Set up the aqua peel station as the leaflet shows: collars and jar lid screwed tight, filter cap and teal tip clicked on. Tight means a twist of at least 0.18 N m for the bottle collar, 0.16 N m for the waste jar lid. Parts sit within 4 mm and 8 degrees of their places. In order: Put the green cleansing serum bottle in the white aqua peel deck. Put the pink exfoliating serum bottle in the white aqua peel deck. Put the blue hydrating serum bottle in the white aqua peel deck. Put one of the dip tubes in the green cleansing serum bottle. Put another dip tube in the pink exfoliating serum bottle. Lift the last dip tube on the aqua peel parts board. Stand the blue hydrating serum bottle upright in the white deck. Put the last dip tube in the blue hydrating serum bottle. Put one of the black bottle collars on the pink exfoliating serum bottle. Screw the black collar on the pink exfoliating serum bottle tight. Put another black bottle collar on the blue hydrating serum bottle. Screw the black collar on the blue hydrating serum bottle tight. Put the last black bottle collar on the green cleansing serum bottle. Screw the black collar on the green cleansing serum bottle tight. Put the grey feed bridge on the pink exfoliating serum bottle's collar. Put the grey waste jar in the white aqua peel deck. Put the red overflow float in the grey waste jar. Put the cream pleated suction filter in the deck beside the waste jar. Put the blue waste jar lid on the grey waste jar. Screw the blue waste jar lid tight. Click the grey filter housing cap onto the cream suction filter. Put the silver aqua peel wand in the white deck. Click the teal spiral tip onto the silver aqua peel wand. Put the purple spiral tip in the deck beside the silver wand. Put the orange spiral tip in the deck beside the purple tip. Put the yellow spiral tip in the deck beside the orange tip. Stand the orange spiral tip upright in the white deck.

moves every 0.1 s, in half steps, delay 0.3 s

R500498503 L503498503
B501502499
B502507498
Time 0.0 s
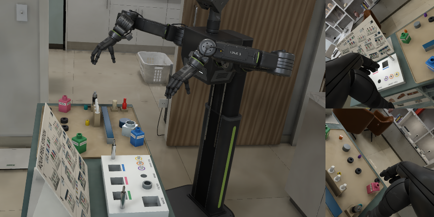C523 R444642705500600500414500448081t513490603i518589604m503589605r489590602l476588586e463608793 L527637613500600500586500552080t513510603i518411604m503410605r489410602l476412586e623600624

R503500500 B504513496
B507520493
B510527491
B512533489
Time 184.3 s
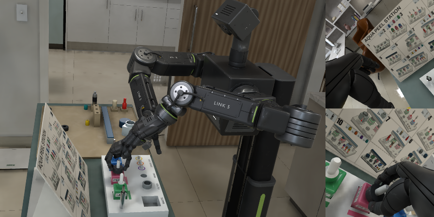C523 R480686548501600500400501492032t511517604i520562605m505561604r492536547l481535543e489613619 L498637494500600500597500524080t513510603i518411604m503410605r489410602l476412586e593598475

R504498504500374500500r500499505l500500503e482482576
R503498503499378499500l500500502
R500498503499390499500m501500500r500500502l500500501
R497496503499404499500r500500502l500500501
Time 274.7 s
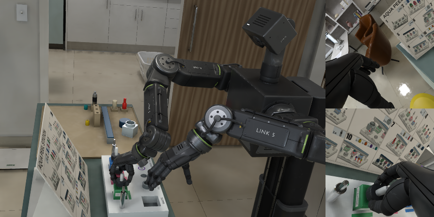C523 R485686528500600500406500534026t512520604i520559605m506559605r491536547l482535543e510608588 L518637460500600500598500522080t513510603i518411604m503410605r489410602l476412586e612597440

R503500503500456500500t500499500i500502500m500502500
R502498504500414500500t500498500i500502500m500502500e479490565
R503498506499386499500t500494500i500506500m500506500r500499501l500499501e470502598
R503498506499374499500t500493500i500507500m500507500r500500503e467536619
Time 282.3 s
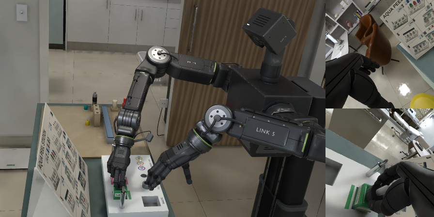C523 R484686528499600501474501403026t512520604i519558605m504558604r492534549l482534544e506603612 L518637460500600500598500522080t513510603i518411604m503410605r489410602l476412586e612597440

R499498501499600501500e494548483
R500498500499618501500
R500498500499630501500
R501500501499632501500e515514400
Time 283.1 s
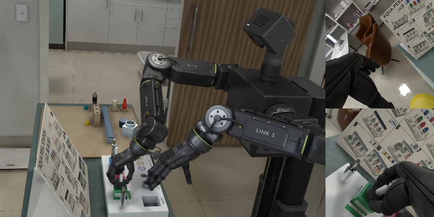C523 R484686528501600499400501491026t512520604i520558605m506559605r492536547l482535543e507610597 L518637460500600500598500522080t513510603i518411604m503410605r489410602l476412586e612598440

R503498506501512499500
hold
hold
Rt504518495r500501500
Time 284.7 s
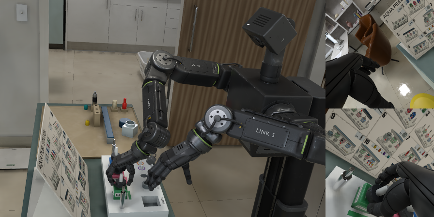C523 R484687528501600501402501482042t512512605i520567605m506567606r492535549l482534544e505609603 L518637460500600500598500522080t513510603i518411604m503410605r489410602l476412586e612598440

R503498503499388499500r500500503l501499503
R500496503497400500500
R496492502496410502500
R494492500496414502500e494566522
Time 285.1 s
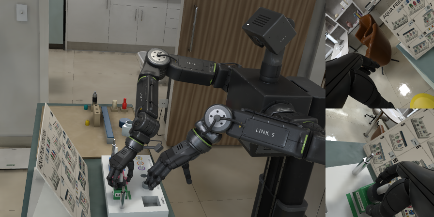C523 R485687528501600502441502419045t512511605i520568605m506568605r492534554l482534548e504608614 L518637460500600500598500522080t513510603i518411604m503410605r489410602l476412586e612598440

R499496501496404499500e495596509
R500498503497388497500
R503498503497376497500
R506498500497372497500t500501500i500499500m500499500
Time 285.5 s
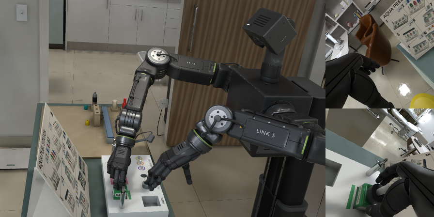C523 R484686528499600502493502400045t513511605i520568605m506568605r492534556l482533550e504616617 L518637460500600500598500522080t513510603i518411604m503410605r489410602l476412586e612598440

R507496501496396499500t500507500i500493500m500493500
R509498502499432499500t500512500i500488500m500488500
R507498504500468500500t500512500i500488500m500488500e505498459
R504498504501488501500t500503499i500498499m500498499
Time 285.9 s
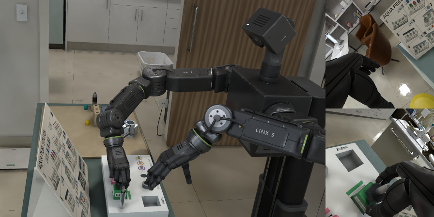C523 R484686528500600500561501421043t513511605i520567605m506568605r492534556l482533550e505629605 L518637460500600500598500522080t513510603i518411604m503410605r489410602l476412586e612598440

R502498504t501509498i499499499m499498498r500500498l500500499
Rt501516495i499495498m499494497l500500498
R501498501501532501500t501517495i499493498m500492497r500500497
R501498501501574501500t501518495i499490498m500489497l501500498
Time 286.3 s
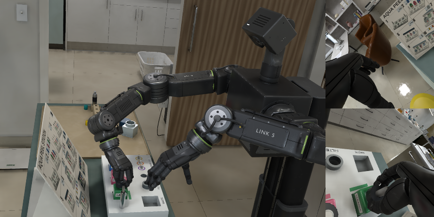C523 R485686528500600500576500435028t513518605i520558605m506559606r492534556l482533550e506629601 L518637460500600500598500522080t513510603i518411604m503410605r489410602l476412586e612598440

R502498504499610501500r500500498l501500498e486468598
R502500504497626500500r500500498
R504500504496616499500r500500498l500500498
R504498501496598499500e502400513
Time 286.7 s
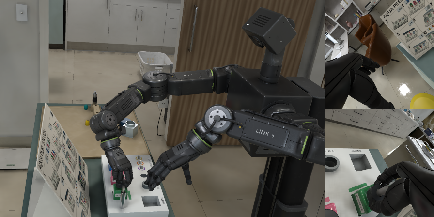C523 R484686528499600502557502418025t512521604i520558605m505559605r492534552l483533547e504627611 L518637460500600500598500522080t513510603i518411604m503410605r489410602l476412586e612598440

R504500501497582500500t502518495i499492498r500500498l500500498
R502500504497574500500e516386453
R502500507499572499500e513430465
R503498506499572499500r499501498l500501499e501492496
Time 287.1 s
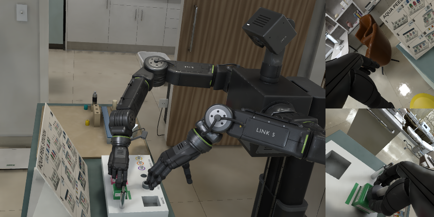C523 R485686528499600501493501400025t512520604i520557605m505559605r492534550l483533545e504611615 L518637460500600500598500522080t513510603i518411604m503410605r489410602l476412586e612598440

R502498504499572499500
R499498504499584501500
R500498503499604501500
R501498501499620501500e498552452
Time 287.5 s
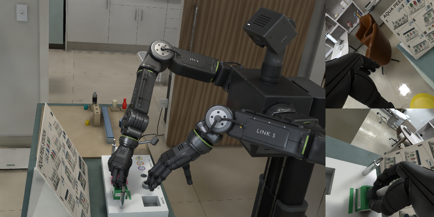C523 R485687528500600501452501412025t512521604i520557605m505559605r492534548l482533544e505604613 L518638460500600500598500522080t513510603i518411604m503410605r489410602l476412586e612597440

R501500501499630501500e505540426
R501500501500632500500e517514399
R500500503501632501500e529492383
R502498504501610501500t501509498i499496499m500495498r500501500e532482397
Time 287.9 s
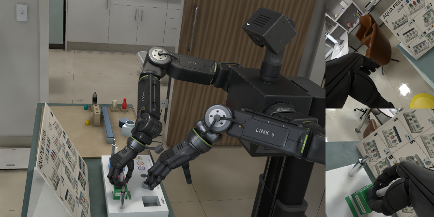C523 R485686528500600500410500456025t512521604i520557605m505559605r491534548l482534543e505611606 L518637460500600500598500522080t513510603i518411604m503410605r489410602l476412586e612598440

R503498506501572501500t500501500i500500501m500500501r500500499
R504498504503536500500t500499500i500501500m500501500r500499500e517490461
R503500506501514499500t500499500i500501500m500501500r500499500
R503500506501484499500t501498500i500502499m500501499e496504507
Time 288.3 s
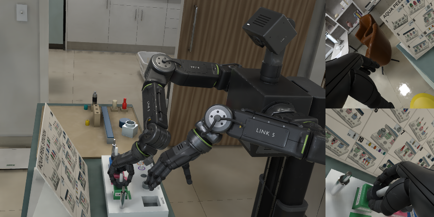C523 R484686528500600499404500527026t512520604i521557605m505559605r491535548l482534543e509609590 L518637460500600500598500522080t513510603i518411604m503410605r489410602l476412586e612597440

R504500504500444500500t501497500i500503500m500502500r500501500
R503498503500410500500t501492500i499510500m500508500r500500502l500500502
R502498504500392500500t500493500i499510500m500506500r500500504l500499503e474506590
R502498504500384500500i499506500e474530603
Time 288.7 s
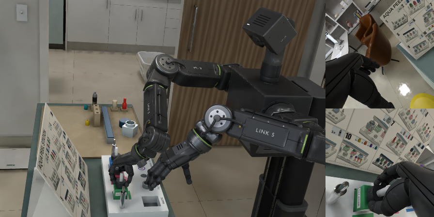C523 R484687528500600500405500530030t512518604i521560605m506562605r492534548l482534543e509608591 L518637460500600500598500522080t513510603i518411604m503410605r489410602l476412586e612597440

R502498504500384500500i500501500l500499504
R502498504497384500500i500499500r500500502
R504498504497384500500l500501502
R504498504499388499500r500500502l501500501
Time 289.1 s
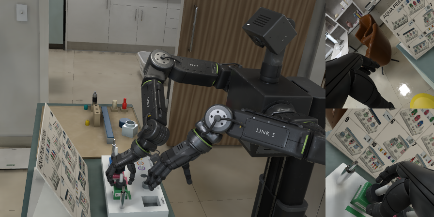C523 R484687528500600501406501467045t512511604i520569605m506568606r492534551l482533546e505610607 L518637460500600500598500522080t513510603i518411604m503410605r489410602l476412586e612598440

R502496504497398500500r500500502l501500501
R497496500496410502500t500502500i500498500m500498500r500500502e498514514
R496494499494432500500t500508500i500493500m500492500
R497496500496454499500t500512500i500488500m500488500r500500501
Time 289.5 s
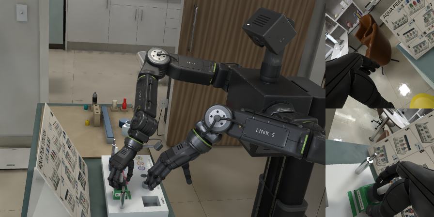C523 R485687529501600502448502414045t512511604i520568605m506568606r492534554l482533549e504608615 L518637460500600500598500522080t513510603i518411604m503410605r489410602l476412586e612598440

Rt500511500i500488500m500489500
R503498503497490500500t501503500i500499500m500498499
Rt501508498i499499499m499497498r500500498l500500499
R503500503500502500500t501516495i499495498m499493496l500500498
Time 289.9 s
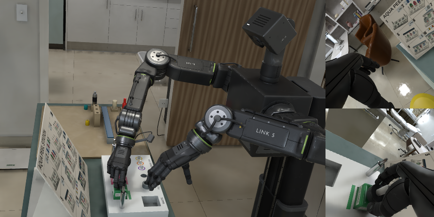C523 R484687528500600501484501401028t512519605i520560605m506560606r492534555l482533550e504614618 L518637460500600500598500522080t513510603i518411604m503410605r489410602l476412586e612598440

R500500503501526501500t501517495i499493498m500492497r500500497
R503500503503554500500t501518495i499490498m500489496l501500498e503462481
R504498501500578500500r500500498l501500498e502478486
R504498501500596500500r500500498
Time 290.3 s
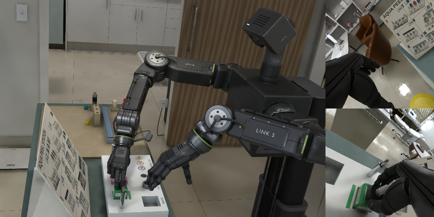C523 R484687528500600500485500401026t513521604i520559605m505560605r492534554l482533548e504613617 L518637460500600500598500522080t513510603i518411604m503410605r489410602l476412586e612598440

R500496503499606501500m500488496r500500498l500500498
R500496503497612503500
R499496504497614503500t509517495m499487496r500500498l500500498e502522445
R499498504499616501500e508506423
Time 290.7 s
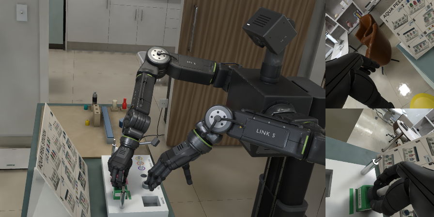C523 R485687528501600502442502418025t508522604i520558605m506560605r492534551l483533546e504611615 L518637460500600500598500522080t513510603i518411604m503410605r489410602l476412586e612598440

R499498507500602503500t514518495i498495498m497486495r500501498l500501499
R502498507501566501500t515518495i498493498l500501499
R504496504501532501500t515518495m499489496
Rt516518495i497491498m500490497r499501499l500501499
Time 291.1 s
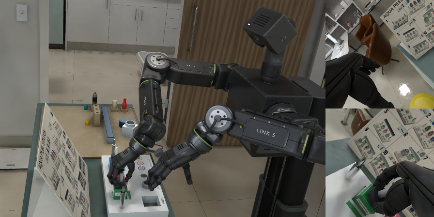C523 R484687528501600499404501472024t505522603i521557605m506559605r492534549l482533544e505613604 L518637460500600500598500522080t513510603i518411604m503410605r489410602l476412586e612597440

hold
hold
Rt511510498i497494498m499493498e502490491
R504496501t502502500i500499500m500498500
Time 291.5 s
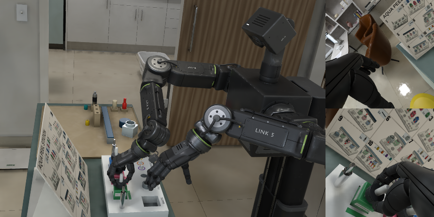C523 R484686528500600500400500492024t505522603i522558605m506559605r491535547l482534543e505614601 L517637460500600500598500522080t513510603i518411604m503410605r489410602l476412586e612598440

R504494501t500499500i500501500m500501500
R503492503t501498500i500501500e503488494
R503476503t501498500i500502500m500502499e504474496
R502458504t501500500i500499500m500499500e506462497
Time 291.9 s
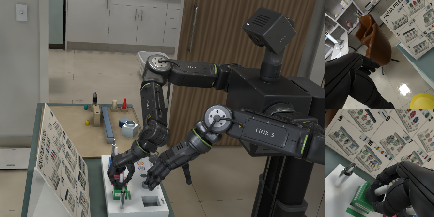C523 R485686528500600500400500492026t504521603i522559605m506560606r491535547l482535543e506612601 L518637460500600500598500522080t513510603i518411604m503410605r489410602l476412586e612598440

R502438504t501495500i500504500m500504500r500500501l500499501e507448504
R501430511t504490501i499509500m500509500l501498502e512434505
R494438533t506488501i498511500m500510500r500499505l501499504e508438527
R489456560500498500500i498507500e503454557
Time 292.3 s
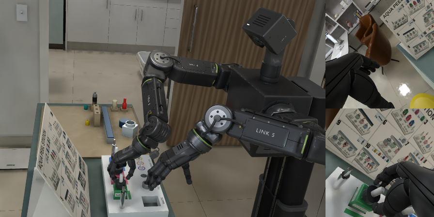C523 R485680528500600500400500493030t505519603i522561605m506562606r491535547l482534543e506606601 L518637460500600500598500522080t513510603i518411604m503410605r489410602l476412586e612598440

R482474594t504496501l500500502e497472589
R477488620500496500500t502498500r500500502l500500501e499482610
R475498631501496499500l500500501e504490620
R476506633501496499500t501500500r500500502l500500501e509506627
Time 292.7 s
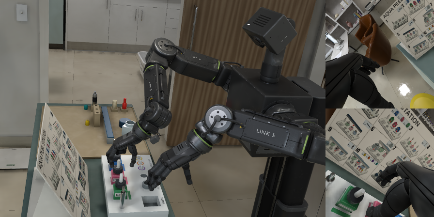C523 R483672537500600500400499492051t511507604i520571606m506571606r491534552l482533547e507597609 L518637460500600500598500522080t513510603i518411604m503410605r489410602l476412586e612598440

R475512634501496499500l500500501
R475518637500496500500r500500502l500500501
R472520637500496500500l500500501
R469522637500496500500l501500501
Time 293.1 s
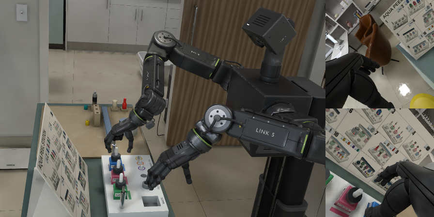C523 R478672560500600500401500489052t512507604i520572606m506572606r491534554l482533548e508597632 L518637460500600500598500522080t513510603i518411604m503410605r489410602l476412586e612598440

R469522634501496499500e551550619
R469524634503496500500e557554612
R476526633501496501500l500500501e567558607
R481526634501496501500
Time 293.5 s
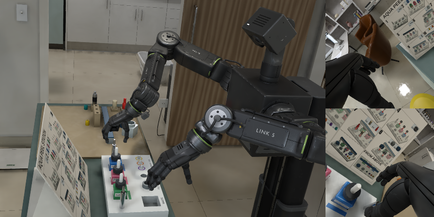C523 R473676583500600499401500487052t512507605i520572606m506572606r491534555l482533549e516603655 L518637460500600500598500522080t513510603i518411604m503410605r489410602l476412586e612598440

R485524635500496500500
R482518635500496500500e580538576
R478516634500496500500
R476516633500496500500
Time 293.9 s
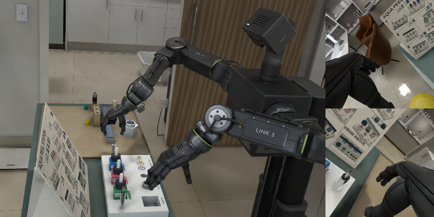C523 R468681607500600500401500484052t512507605i520572606m506572606r491534556l482533550e529611673 L518637460500600500598500522080t513510603i518411604m503410605r489410602l476412586e612598440

R473518630501496501500
R472520626501496501500
R472522626501496501500
R473524627501496501500
